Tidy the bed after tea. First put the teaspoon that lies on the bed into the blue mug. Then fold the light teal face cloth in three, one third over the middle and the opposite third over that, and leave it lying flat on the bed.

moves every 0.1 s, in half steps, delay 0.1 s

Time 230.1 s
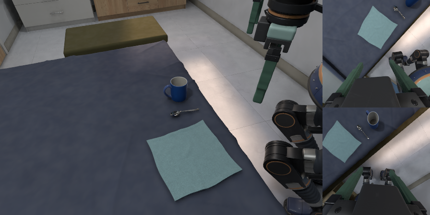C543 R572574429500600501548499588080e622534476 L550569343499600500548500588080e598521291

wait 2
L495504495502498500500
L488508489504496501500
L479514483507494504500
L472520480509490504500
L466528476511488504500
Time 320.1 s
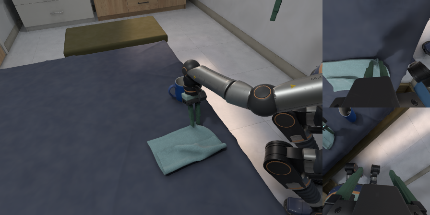C543 R605578464499600501548500588080e657535511 L526660400510597476591500541012e563593358

hold
hold
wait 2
L498492498505504503500
L499484496513508507500
L498476491520508512500
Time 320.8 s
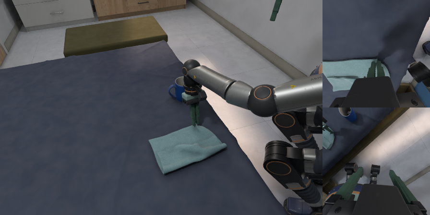C543 R605578464500600501548500588080e657535511 L526660400510597476591500540004e563593356

L497472487525506516500
L499476487529502518500e502500406
L499482487529498518500
L498488489529492516500
L498490489529490516500
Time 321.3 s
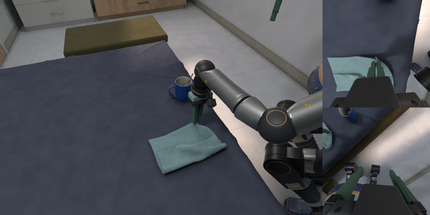C543 R605578464500600501548500588080e657536511 L526653396492600500592507537004e564594334

L498492489529488516500
L499492487529488518500
L501492484529488518500
L504490480529490516500
L508490471531490517500
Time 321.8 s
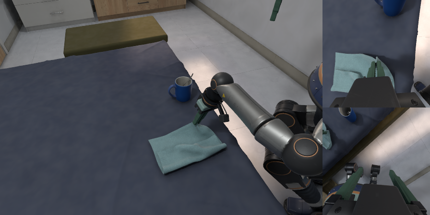C543 R605578464500600501548500588080e657536511 L525650393476595522587511548004e571594314

L512490464531490517500
L515488460531492517500
L517488457529492516500
L518490453528488512500
L517494450525482505500
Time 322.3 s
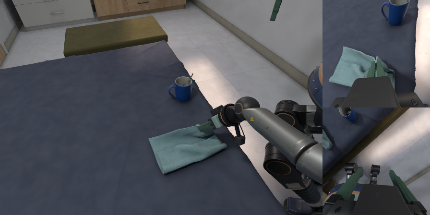C543 R605578464500600501548500588080e657536511 L529647383457578545580510560004e583585293

L512502455518478494500
L506510460510474484500
L502516464506470481500
L502516464505470478500
L502516464503470478500
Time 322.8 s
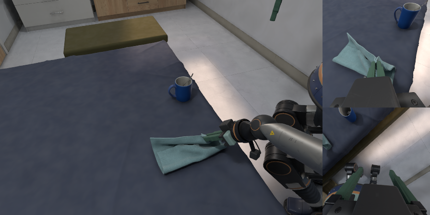C543 R605578464500600501548500588080e657536511 L532648371451574546565496576004e589575285

L502516464502472480500
L502514470501476484500
L502508480503484488500
L500504490502492492500
hold
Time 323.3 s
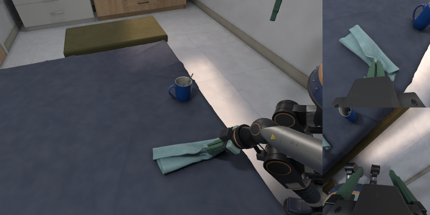C543 R605578464499600501548500588080e657536511 L532652363454581538545484588004e589572284

hold
hold
L503500503500492500500
L505502507502484502500
L508502510503476503500
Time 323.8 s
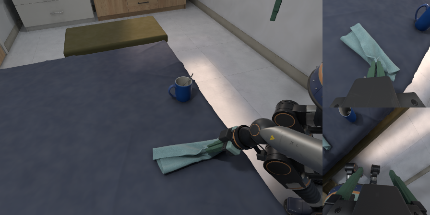C543 R605578464499600501548500588080e657536511 L533652363455581537542483589004e589572284

L510502512503470503500
L510502512503466505500
L509502514505466505500
L510502512507468504500
L510504510509468504500
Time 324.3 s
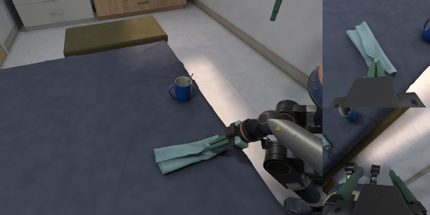C543 R605578464499600501548500588080e657536511 L535652366443578526517481597004e590583287

L510502508511468504500
L509502508513468505500
L507502508513470505500e511538517
L507502508515470505500
L507502506517470506500
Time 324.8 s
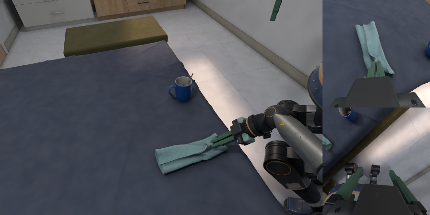C543 R605578464499600501548500588080e657535511 L537653369434574516490470595004e593595291

L507502504515472505500
L505500503511478504500
L503500503509484504500
L502500500506492501500
L500500500
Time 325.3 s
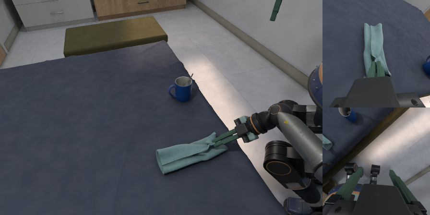C543 R605578464500600501548500588080e657535511 L539654370428569509471458586004e597604295

hold
hold
hold
L502502502502494500500
L503502505506490499500
L505502505508486500500
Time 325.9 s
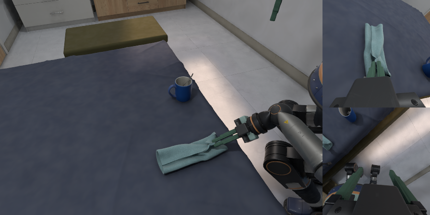C543 R605578464499600501548500588080e657535511 L539654370428569508469457585004e598605296

L507502506510482500500
L507502508508484500500
L503500505506488499500
L502500502
hold
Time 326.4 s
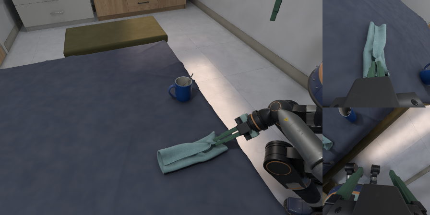C543 R605578464499600501548500588080e657535511 L540654371427568504458451576004e600611300

L500502500500498500500
hold
L500500500
hold
L501500496
L502500492
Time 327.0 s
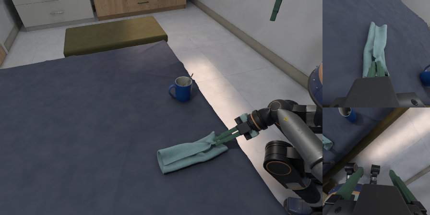C543 R605578464499600501548500588080e657535511 L540654371427568503457451576004e600611300

L502500492
L502502492
hold
hold
hold
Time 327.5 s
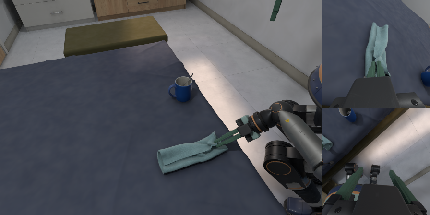C543 R605578464499600501548500588080e657535511 L541655370427568503457451576004e601610298

L500500500500500500522
hold
hold
hold
hold
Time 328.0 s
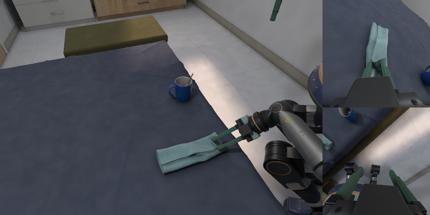C543 R605578464499600501548500588080e657535511 L541655370427568503457451576024e601610298

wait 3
L506496499
L515494499
L525490499e500494492
L531484498498502498500e498494491
L525472497496504491500e491492496
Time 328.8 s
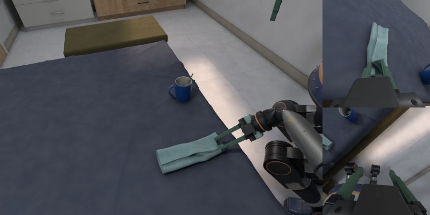C543 R605578464499600501548500588080e657535511 L543654370427568503457451576026e601610298

L515460497493504484500e479488502
L506454499490506479500e468486507
L504452501490508479500e465486513
L504460499491506484500
L502470498494504489500
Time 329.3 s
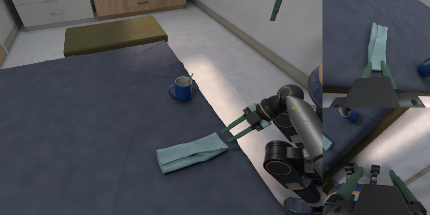C543 R605578464499600501548500588080e657536511 L548643369437578502455462581026e595606298

L500486500497502493500
L500496500
hold
L500500500500500500500
hold
L498500502498502500531
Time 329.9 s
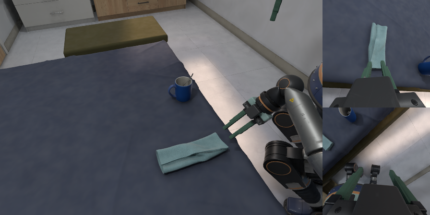C543 R605578464500600501548500588080e657536511 L548639369442582501455466583026e592606299

L494502501497508497500
L488504499495514495500
L482504498491524494500
L475506501490530492500
L473506500488534489500
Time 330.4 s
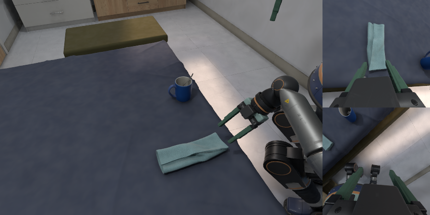C543 R605578464499600501548500588080e657536511 L545639369446584505466473590057e591602298

L473506500488536489500
L474506498488534491500
L474506498488534491500
L474506498488534489500
L474508498488534489500
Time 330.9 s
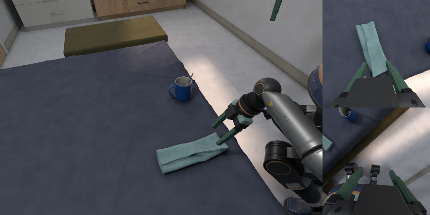C543 R605578464499600501548500588080e657536511 L539641369455589510492485598057e587595296

L474508498488536491500
L474506497488536491500
L474506498488534489500
L476506499488534489500
L476506497486534491500
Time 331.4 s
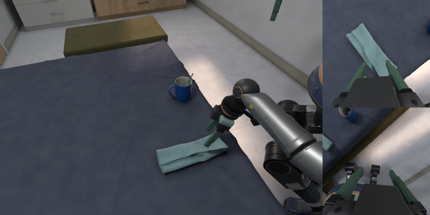C543 R605578464499600501548500588080e657536511 L531643368468594512523495597057e582593298

L474506497486534491500
L474506497488534491500
L472504496488534491500
L474506497488536491500
L474506497488536491500
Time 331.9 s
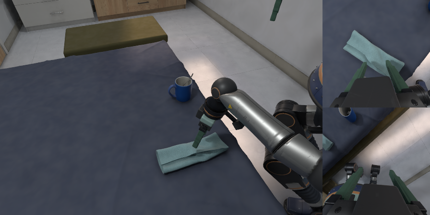C543 R605578464499600501548500588080e657536511 L523644367482598508555503583057e577593304

L474506497488534491500
L472506496488534489500
L473508494488534489500
L474512497488534491500
L478524497491534492500
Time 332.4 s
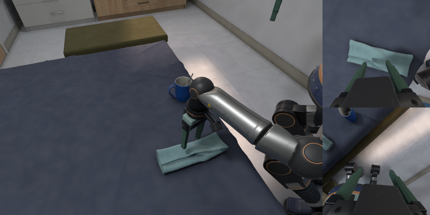C543 R605578464499600501548500588080e657536511 L516646366493600502580504560057e571593314

L480534498496532491500
L486538499500524492500
L491536502501516496500
L496534501
L498530500500502500500
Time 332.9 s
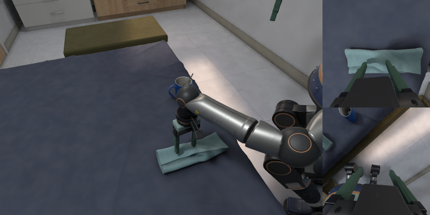C543 R605578464499600501548500588080e657536511 L513655366500600500591500541057e568594321

L500522498
L500514500
L500508500
hold
hold
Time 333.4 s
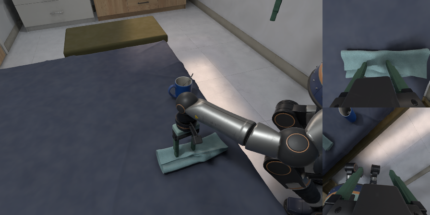C543 R605578464499600501548500588080e657536511 L512660366500600500591500541057e568596322

hold
L500500500500500500490
L500500500500500500490
L500500500500500500490
L500500500500500500490
L500500500500500500490
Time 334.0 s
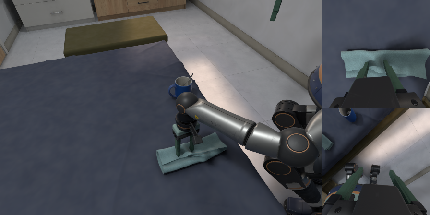C543 R605578464499600501548500588080e657536511 L512660366500600500591500541040e568596322

L500500500500500500490
L500500500500500500490
L500500500500500500490
L500500500500500500490
L500500500500500500491
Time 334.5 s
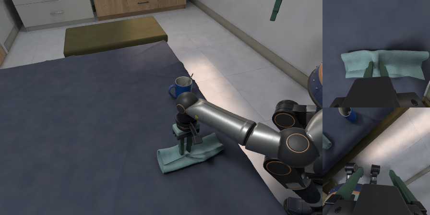C543 R605578464499600501548500588080e657536511 L512660366500600500591500541015e568596322

L500500500500500500493
L500500500500500500495
L500500500500500500495
hold
hold
L500502500
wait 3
L500498498502500500500
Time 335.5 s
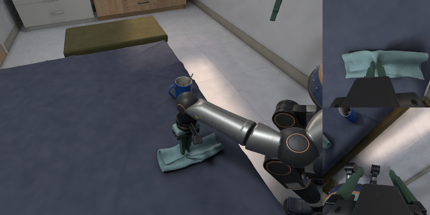C543 R605578464499600501548500588080e657536511 L512660366500600500591500540009e568596322

L503496495504500501500
L504498489505500503500
L505502487505500503500
L504504489506500501500
L504504491
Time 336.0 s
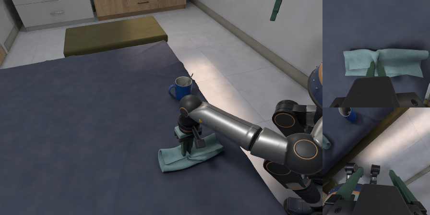C543 R605578464499600501548500588080e657536511 L513660364498600504592500540009e570596318

hold
hold
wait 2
L500502500500500500540
L500502500500500500540
L500500500500498500540
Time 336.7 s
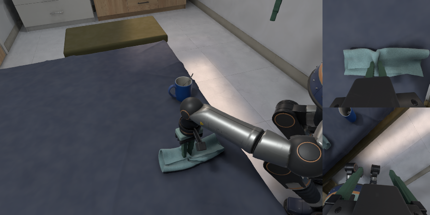C543 R605578464499600501548500588080e657536511 L514660363498600505592500540016e571596316

L500500500500498500540
L500500500500500500533
hold
hold
hold
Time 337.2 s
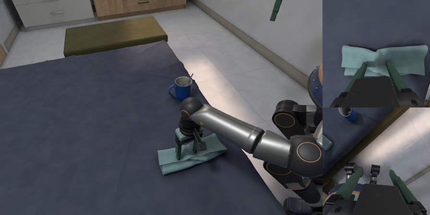C543 R605578464499600501548500588080e657536511 L514660363498600505591500541061e571596316

hold
hold
L500490500
L500478498
L502464498
L508454500500500502500
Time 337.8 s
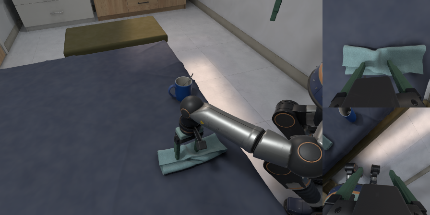C543 R605578464499600501548500588080e657536511 L514658363498600505591500541067e571595315

L522446503499500506500
L536442506498500510500
L545444510499500514500
L549448510499500514500
L541456509498500510500
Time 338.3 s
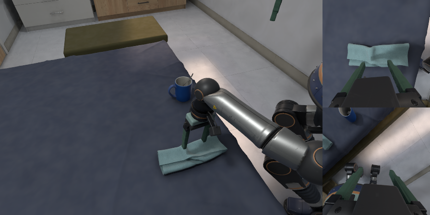C543 R605578464500600501548500588080e657536511 L520645364492600504591506540067e573591308

L527468506498498508500
L513484505
L506496501500500500500
hold
hold
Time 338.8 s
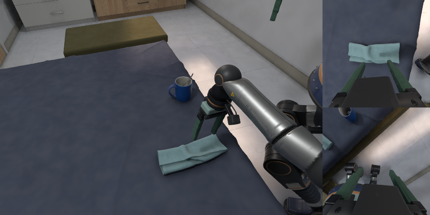C543 R605578464500600501548500588080e657536511 L528636366483599502590514541067e574589304

L482510496499500496460
L465518492499500494460
L445528488498500491460
L431534487498500489462
L423540486498500489500
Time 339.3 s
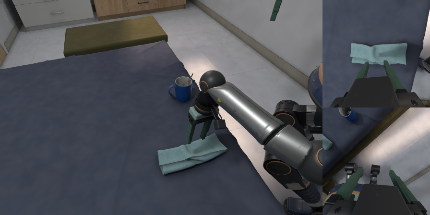C543 R605578464499600501548500588080e657536511 L521640364488599502591510541045e572590308

L422540483498500489500
L426540484498500489500
L433540486498500491500
L453540490497502495500
L473538492
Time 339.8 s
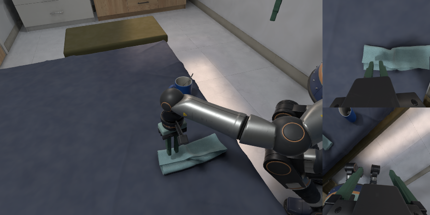C543 R605578464499600501548500588080e657536511 L501651359500600501591500541016e564591326

L485536495
L491534494
L497524493
L501514486
L504506482
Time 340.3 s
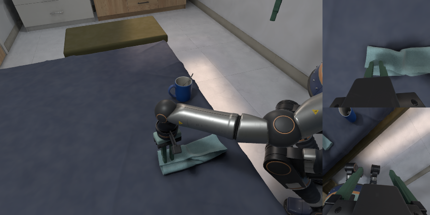C543 R605578464499600501548500588080e657536511 L497660357500600500592500540016e563592332

L506502481
L509502479
L509502479
L506502483
L505502487
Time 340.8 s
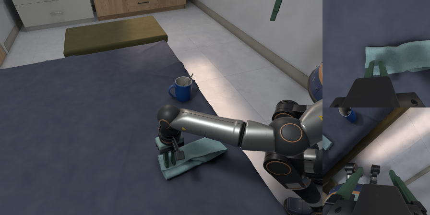C543 R605578464499600501548500588080e657536511 L499660353499600500592500540016e565592327

hold
hold
hold
L500500498
L501496496
L504496491
